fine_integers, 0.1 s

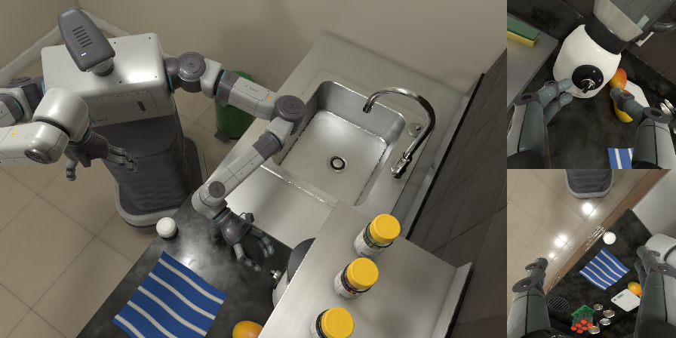R 490 1 373, 0 0 -100, 0 100 0, 126, tips 0 -75 146, 12 74 147, -12 74 147. L 720 358 121, 77 53 -35, 63 -61 47, 56, tips 0 37 145, 12 -36 147, -12 -36 147. Camera 984 255 1192, -46 12 -88, 21 98 2
48992,84,37276,0,-31398,29,12610,0,-7487,14559,1152,7361,14675,-1151,7361,14675,71991,35841,12054,-21567,-13608,-17631,5558,0,3678,14527,1151,-3556,14662,-1152,-3623,14687

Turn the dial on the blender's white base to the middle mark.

49030,144,37259,0,-31405,15,12610,0,-7487,14560,1151,7360,14675,-1151,7360,14675,72047,35741,10639,-21352,-14248,-17645,5533,0,3598,14524,1152,-3536,14659,-1151,-3607,14700
